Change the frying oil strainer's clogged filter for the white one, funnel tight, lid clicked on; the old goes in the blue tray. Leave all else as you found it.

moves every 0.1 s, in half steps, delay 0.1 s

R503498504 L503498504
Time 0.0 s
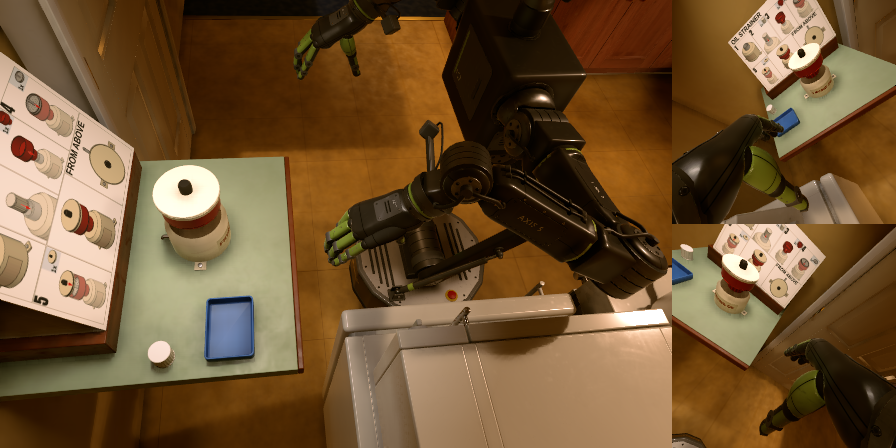C558 R510659442499600500401499487096t515488623i521606624m504606625r487607622l472604602e524628521 L527664344500600501599500513096t515512623i521394624m504394625r487393622l472396602e620642328

R503492504 L502492502
R500478502e500482498 L502478502e500482500
R500462502e500464498 L501460504e500464500
R503450504e500454498 L501448504e500452500
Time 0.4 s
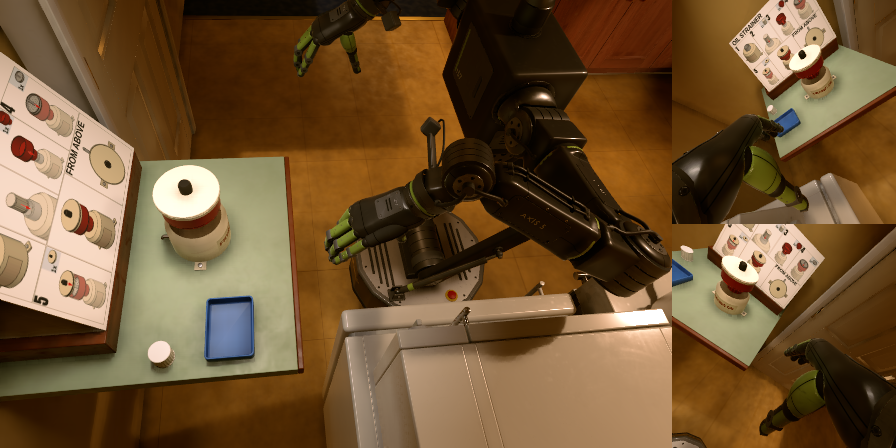C558 R510654442499600500401499487096t515488623i521606624m504606625r487607622l472604602e525624521 L527659344500600501599500513096t515512623i521394624m504394625r487393622l472396602e620637328

R503448504e502452498 L501446504e500450502
R503452504e502456498 L502452502e500456500
R502458502e500460498 L502458502e500462500
R502464502e498464498 L502464502e500468498
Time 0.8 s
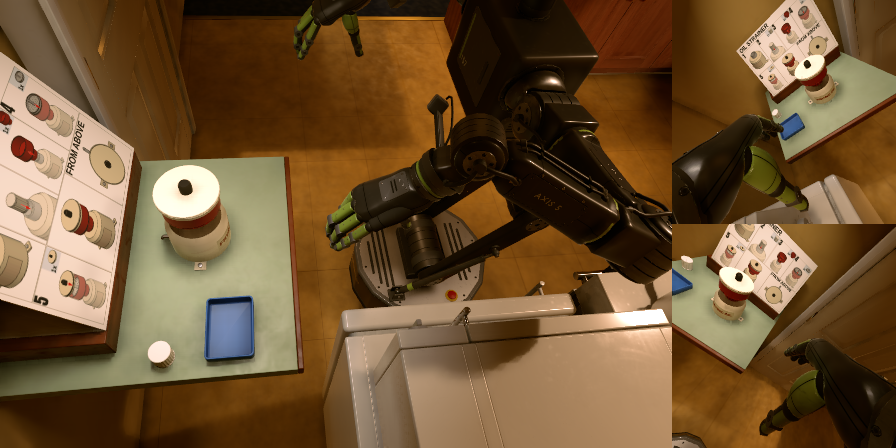C558 R510645443500600500401500487096t515488623i521606624m504606625r487607622l472604602e525616521 L527651344501600501599499513096t515512623i521394624m504394625r487393622l472396602e620629328

R502478502e498474498 L503476504e499480496
L503492504
hold
hold
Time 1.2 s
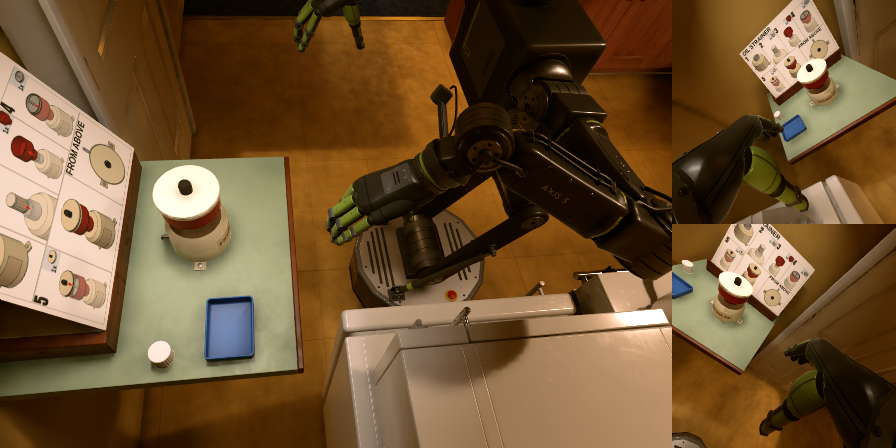C558 R510642442500600500401500487096t515488623i521606624m504606625r487607622l472604602e524611521 L527647344501600501599499513096t515512623i521394624m504394625r487393622l472396602e620625328

hold
hold
B502499503
R501498504 B508498512
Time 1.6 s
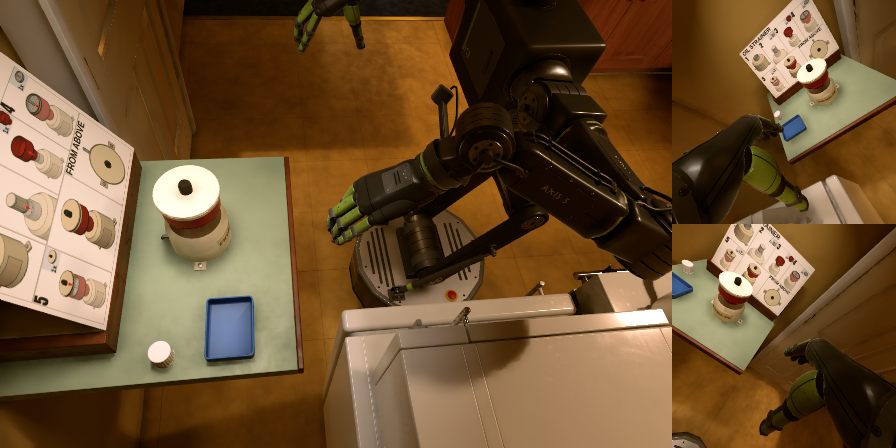C558 R510642442499600500401499487096t515488623i521606624m504606625r487607622l472604602e524611521 L527647343500600501599500513096t515512623i521394624m504394625r487393622l472396602e620625328

B516496525
B525493537
B532491548
B539490557
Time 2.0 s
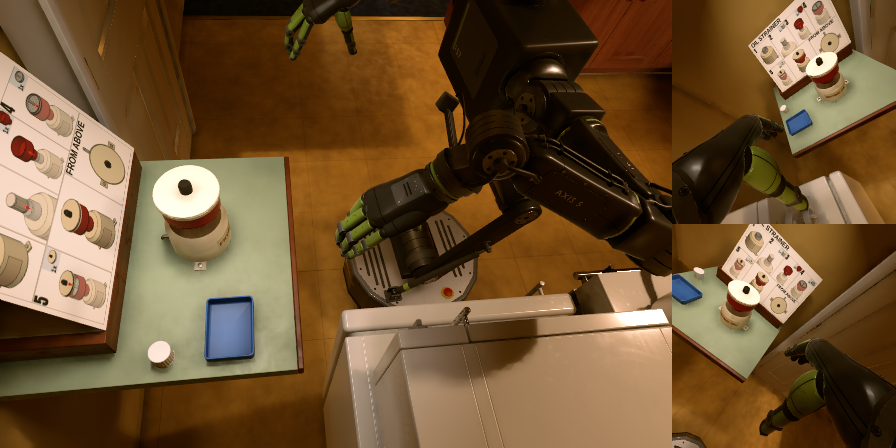C558 R503642433499600500403499477096t515488623i521606624m504606625r487607622l472604602e508611512 L530647336500600501597500524096t515512623i521394624m504394625r487393622l472396602e623624331

B544490565
B548489571
B550489575
B552488578
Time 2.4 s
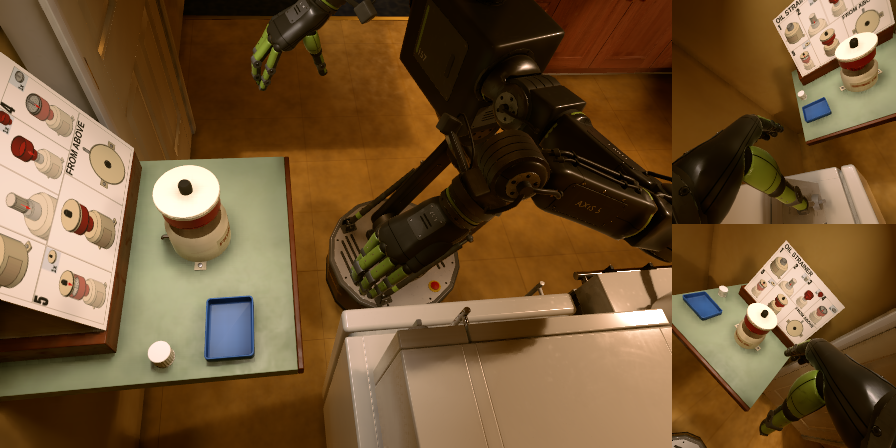C558 R490642411500600500410500457096t515488623i521606624m504606625r487607622l472604602e479611490 L536647322500600501590499543096t515512623i521394624m504394625r487393622l472396602e630625336

B552488578
B551488575
B549489571
B544490565
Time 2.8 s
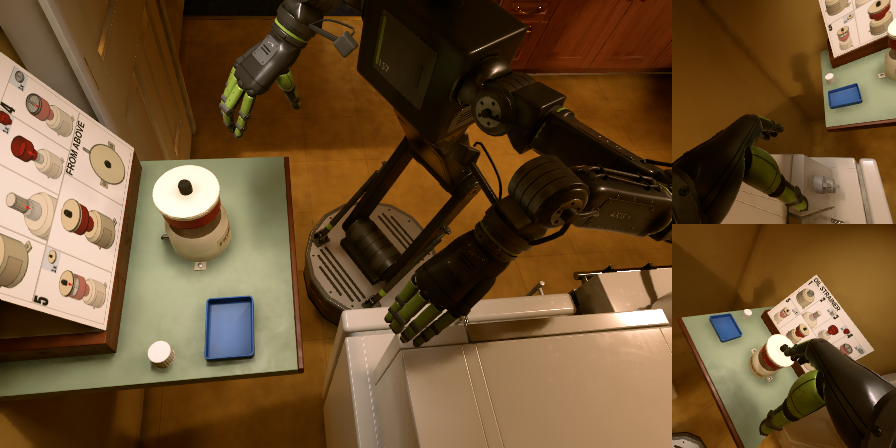C558 R481642385500600500422500438096t515488623i521606624m504606625r487607622l472604602e454611460 L547647309500600501578499562096t515512623i521394624m504394625r487393622l472396602e635625344

B538491558
B532492548
B525493537
B517495525
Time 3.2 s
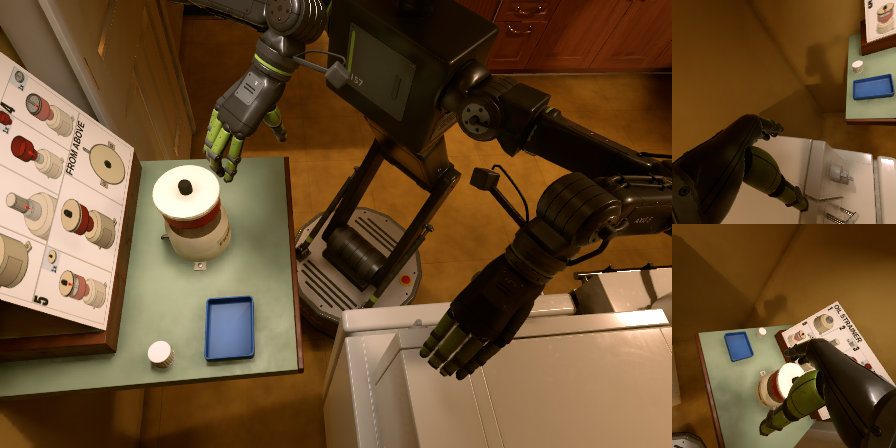C558 R480642368500600500431500428096t515488623i521606624m504606625r487607622l472604602e443611441 L555647302500600501569499573096t515512623i521394624m504394625r487393622l472396602e637626348

B508498513
hold
hold
hold
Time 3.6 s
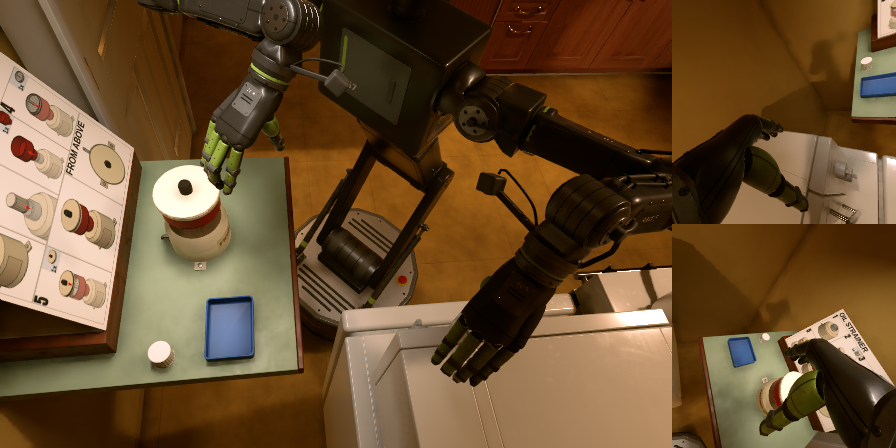C558 R480642365500600500434499425096t515488623i521606624m504606625r487607622l472604602e440611433 L558647301500600501566500575096t515512623i521394624m504394625r487393622l472396602e638626350

hold
hold
hold
hold
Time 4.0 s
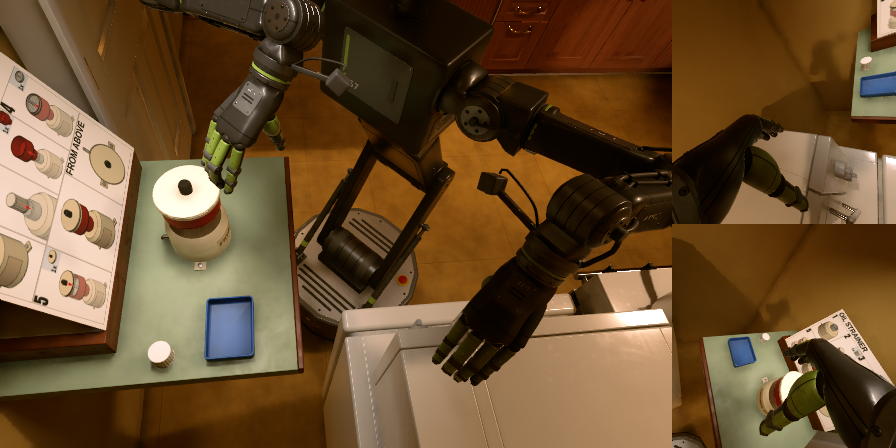C558 R480642365500600500433500425096t515488623i521606624m504606625r487607622l472604602e440611434 L557647301500600501566499575096t515512623i521394624m504394625r487393622l472396602e638625350

hold
hold
R499498504t500499499i500502499
Rt500492497i500509496m500505498r500502499
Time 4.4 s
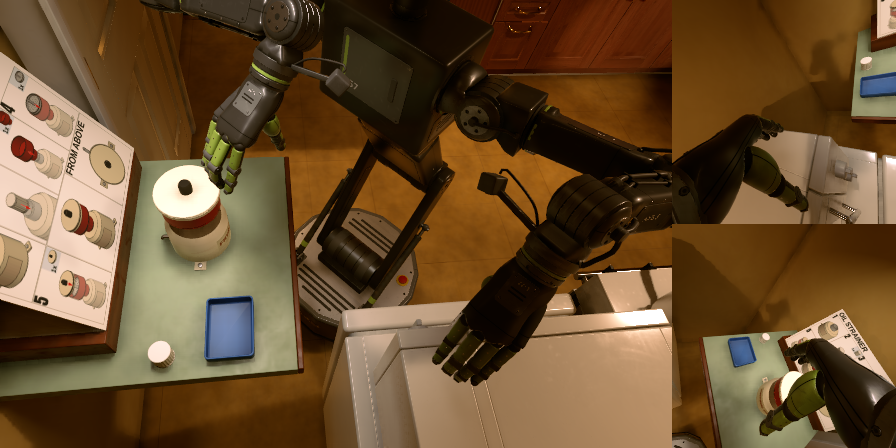C558 R480642365500600500434499425096t515488623i521606624m504606625r487607622l472604602e440611434 L558647301500600501566499575096t515512623i521394624m504394625r487393622l472396602e638625350

Rt499485492i500515491m500514492r500509495l499505497
Rt501480487i500522485m500516489r500515490l499511492
Rt501483487m500515488r500517488l498518484
Rt499490491i500509491l499513487
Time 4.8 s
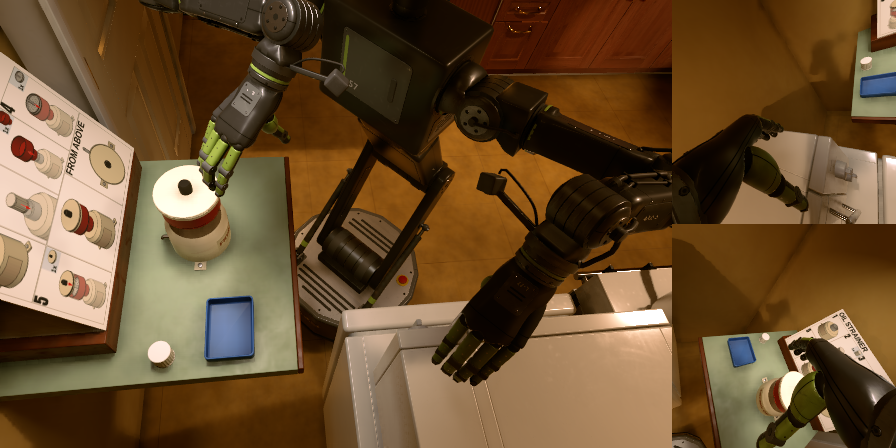C558 R479642365500600500434500425096t515472614i521623614m504620617r487618615l471612597e439611434 L557647301500600501566499575096t515512623i521394624m504394625r487393622l472396602e638625350

Rt499495495i500505495m500508493r500508494
Rt500498497r500506495l499504495
Ri500502499l499503496
hold
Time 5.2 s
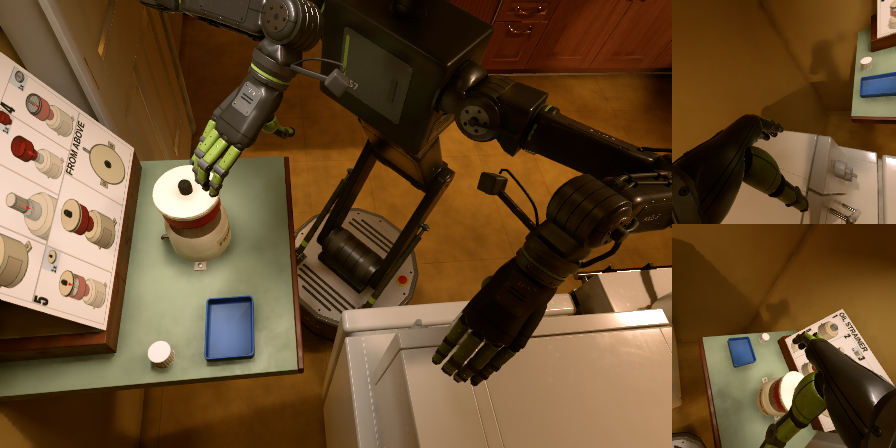C558 R480642365500600500434499425096t515464607i521630607m504630608r487629606l470621588e439611434 L558647301500600501566499575096t515512623i521394624m504394625r487393622l472396602e638625350

Rl499503496 Li501500500r500511501l500502501
Li502500500m501500500r500542494l502524507
Lm502500500r502564467l506554496
Li502500500r503552448l507561468
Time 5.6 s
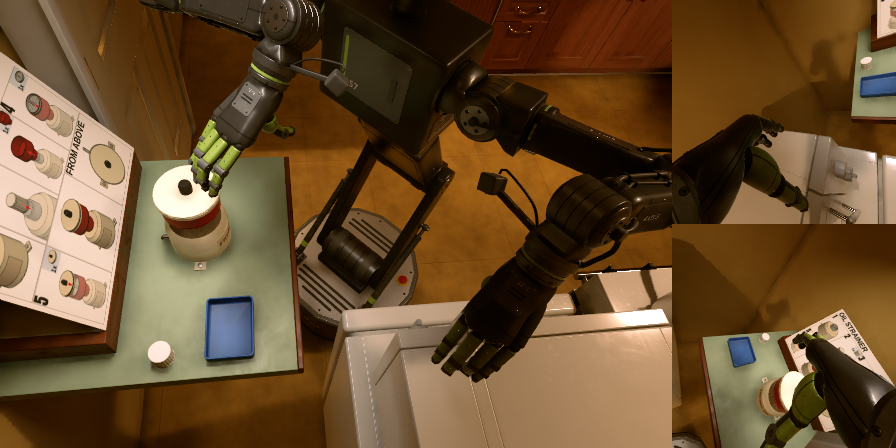C558 R480642365500600500434500425096t515463606i521630607m504630608r487631605l470622587e439611434 L557647301500600501566499575096t515512623i522395624m504394625r487422620l473410608e638625350

Lr502524456l504538454
Ll502512463
Lr500500495l500500483
Lr500499495l501500494
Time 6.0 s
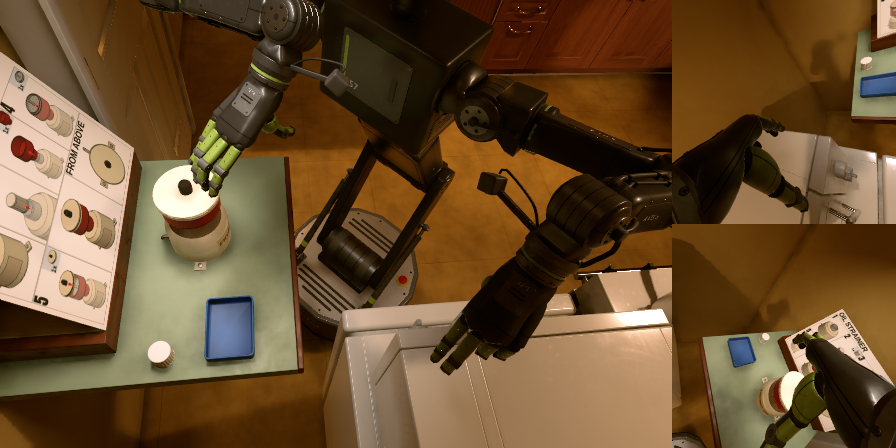C558 R480642365500600500434500425096t515463606i521630607m504630608r487631605l470622586e439611434 L557647301500600501566499575096t515512623i524395624m506394625r490461570l479461562e638625350

Lr500499496
hold
L501498504500500502500
L503498504501500504500
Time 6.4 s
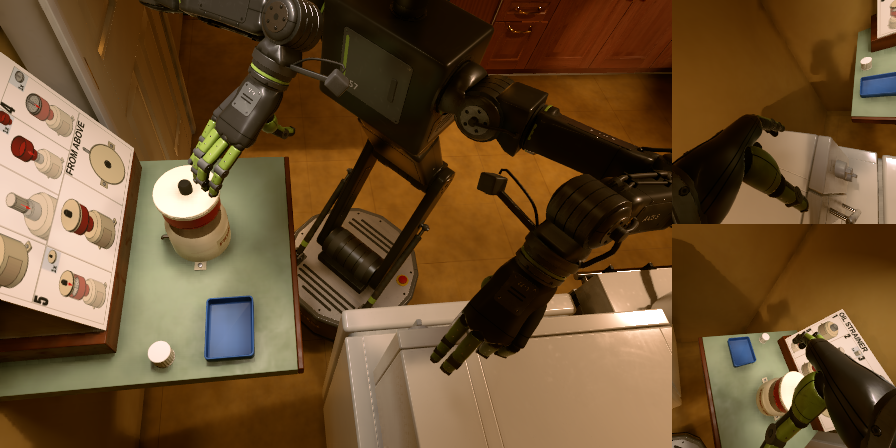C558 R480642365500600500434500425096t515463606i521630607m504630608r487631605l470622586e439611434 L557647301499600501566500575096t515512623i524395624m506394625r490460567l479461559e638625350

L503500504501500504500e505508503
L501500506501500504500e505502505
L500500508501500506500e505508503
L500502508504502507500e504520499
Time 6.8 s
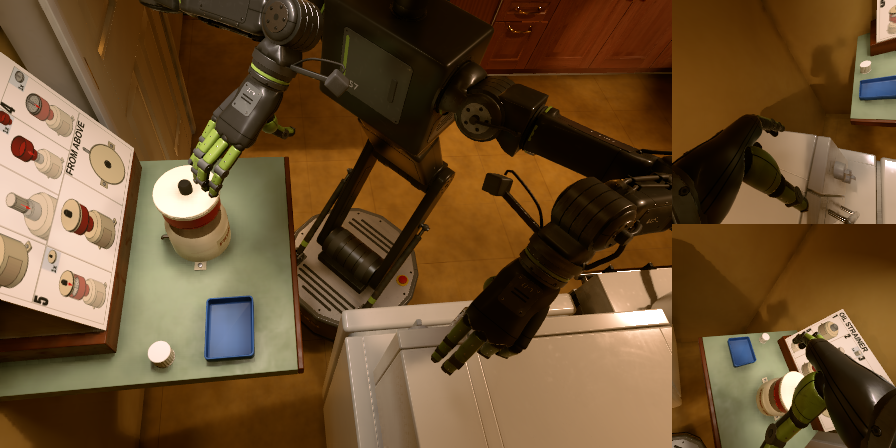C558 R480642365500600500434500425096t515463606i521630607m504630608r487631605l470622586e439611434 L558647301496600502566501575096t515512623i524395624m506394625r490460567l479461559e639627351

L497502507504502509500e504522499
R500498502 L495502507504502509500e504522499
L492500510502504510500e502522498
L486500511502506512500e499526494
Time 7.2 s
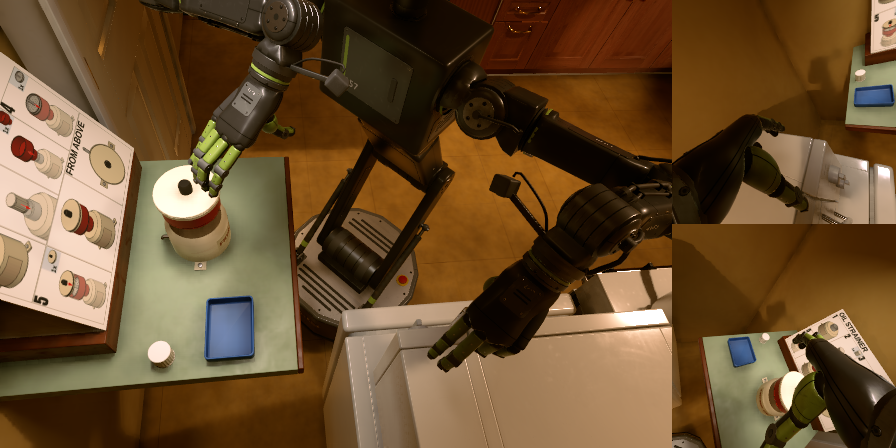C558 R480642364500600500434500425096t515463606i521630607m504630608r487631605l470622586e440611434 L556648303489599505568504574096t515512623i524395624m506394625r490460567l479461559e640632351

L481500514504506511500e496528493
L477498515504508511500
L473498516502510512500e489526488
L467494517501512512500e487528484
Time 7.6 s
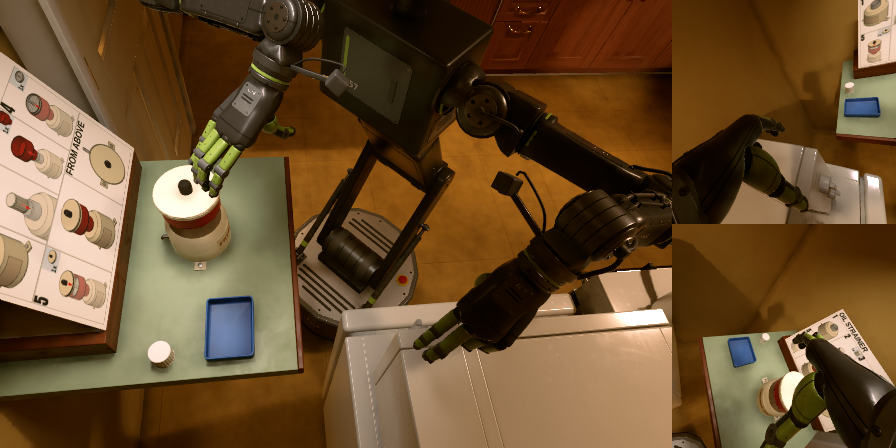C558 R480642365500600500434500425096t515463606i521630607m504630608r487631605l470622586e440611434 L551648305480598509571508569096t515512623i524395624m506394625r490460567l479461559e639638349

Re500496500 L463492520500512510500e482524481
Re502500500 L458488523500514510500e479518480
L451484529500516510500e474518475
Re502498500 L448478533498518509500e470508474
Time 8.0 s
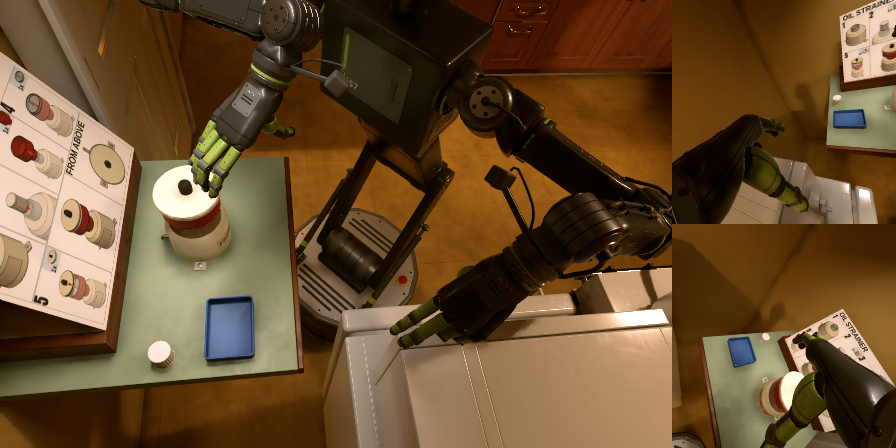C558 R480642364500600500433500425096t515463606i521630607m504630608r487631605l470622586e439611434 L544647309475596511576513564096t515512623i524395624m506394625r490460567l479461559e636641346

L450478533497518507500e474500475
L454478532497518507500e475498477
Re502498500 L454476532495518505500e473490479
Re501508496 L456476534493516504500e474486481
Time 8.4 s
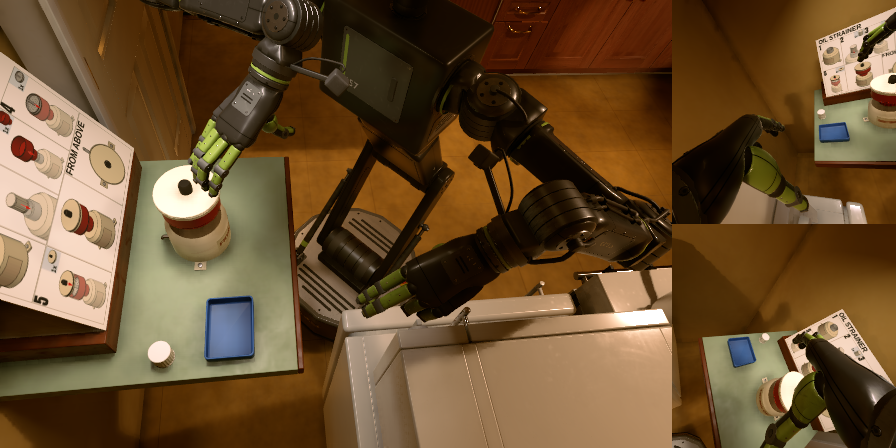C558 R480642364500600500434499425096t515463606i521630607m504630608r487631605l470622586e440610434 L532643316472595513584518551096t515512623i524395624m506394625r490460567l479461559e628641339

L460474535492514502500e472484483
L462474534492514500500e472478485
L466476534492514500500e475472487
L470476533492514500500e480474490
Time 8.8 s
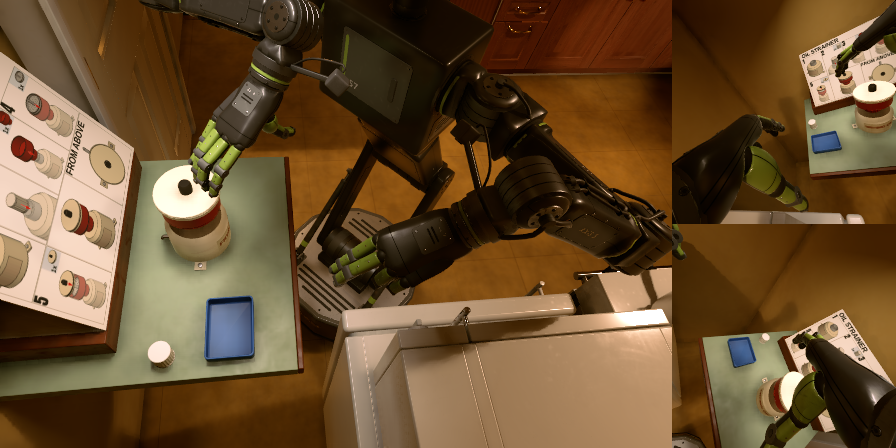C558 R480642364500600500434499425096t515463606i521630607m504630608r487631605l470622586e440611433 L525638322473596510589521541096t515512623i524395624m506394625r490460567l479461559e624638336

L474476530491512498500e480474490
L477480527489510498500e482474494
L481482525491508498500e485474495
L485482524491506498500e487476497
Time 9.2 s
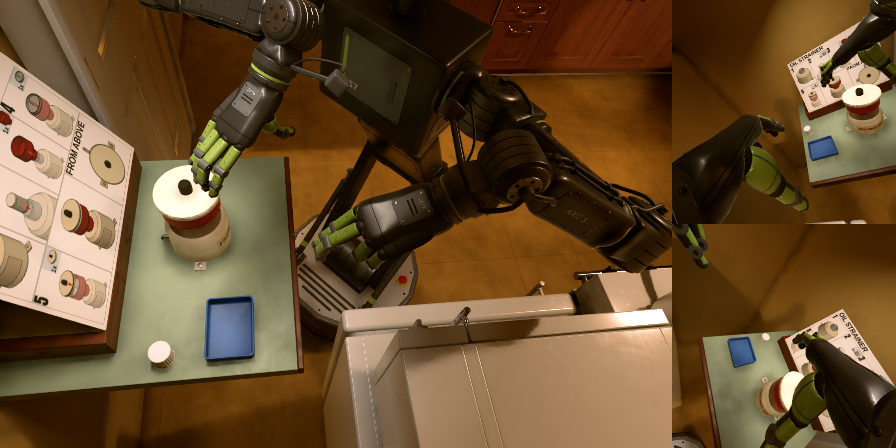C558 R480642364500600500434500425096t515463606i521630607m504630608r487631605l470622586e440611433 L519634327475597506592522532096t515512623i524395624m506394625r490460567l479461559e619632334

L488484521491506498500e492476500
L489488517493506497500e492480500
L493490514495504497500e492482500
L494492511496502499500e494490499
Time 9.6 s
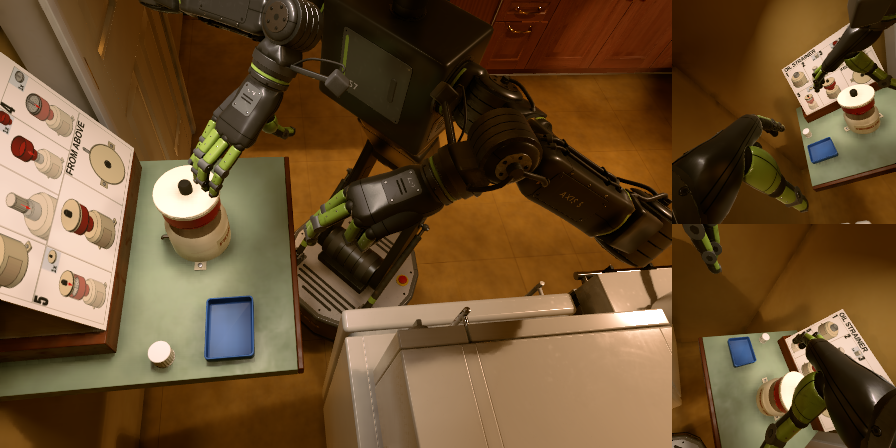C558 R480642365500600500434500425096t515463606i521630607m504630608r487631605l470623586e440611433 L517632330477597502594521527096t515512623i524395624m506394625r490460567l479461559e617627334

L496492509e496490501
L497494507498500498500
hold
hold
